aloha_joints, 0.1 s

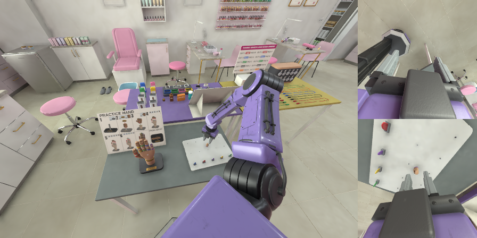R joints 138 56 -22 100 -42 -29 -102, 345 -539 91, 0 0 -100, 99 17 0, 33. L joints 123 113 79 132 34 148 -122, 298 439 370, 0 0 -100, 99 12 0, 94. Torso joints 843. Head -42 45. Camera 110 -55 801, 53 -47 -71, -67 -74 0
[2.144, 1.968, 1.378, 2.305, 0.593, 2.586, -2.129, 1.00, 2.414, 0.971, -0.384, 1.743, -0.739, -0.507, -1.774, 0.35, 0.843, -0.733, 0.785]

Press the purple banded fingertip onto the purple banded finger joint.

[2.143, 1.969, 1.378, 2.305, 0.592, 2.586, -2.130, 1.00, 2.342, 1.007, -0.348, 1.697, -0.769, -0.481, -1.796, 0.35, 0.843, -0.732, 0.786]
